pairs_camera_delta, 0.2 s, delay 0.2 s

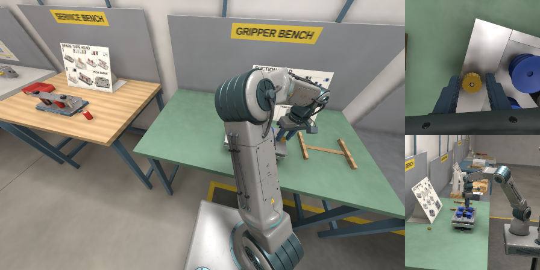R 376 14 630, 0 66 75, -99 8 -7, 36. Base. Head 14 49. Camera 589, 0 -66 -75

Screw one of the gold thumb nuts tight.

position x=+0 y=+0 z=+0 rotation rx=+0.4 ry=-31.4 rz=-35.8 | base forward=+0 left=+0 turn_left=+0.0 | head pan=-0.1 tilt=+0.0
